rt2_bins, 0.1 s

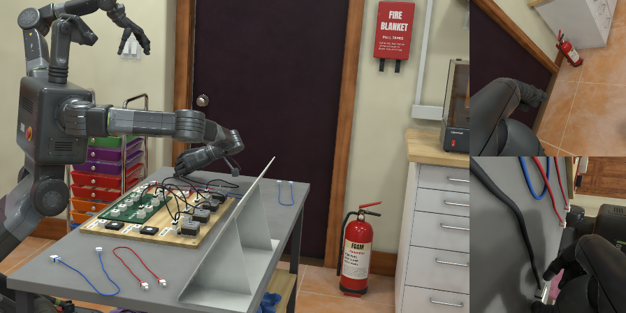R 418 -152 872, -21 76 -62, -96 -26 0, 16, tips 15 25 125, 15 69 125, 6 43 74, -10 40 66, -22 39 60. L 406 267 1261, 0 0 -100, -100 0 0, 96, tips 15 12 123, 21 -106 124, 4 -106 125, -13 -107 122, -28 -104 102. Base. Camera -545 -2067 1498, 51 82 -25, 86 -51 5

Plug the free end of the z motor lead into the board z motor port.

0 128 128 127 128 128 128 213 128 128 128 128 128 128 128 128 128 128 128 128 128 128 128 128 128 128 128 128 128 0 128 128 128 128 128 128 128 128 128 128 128 128 128 128 128 128 128 128
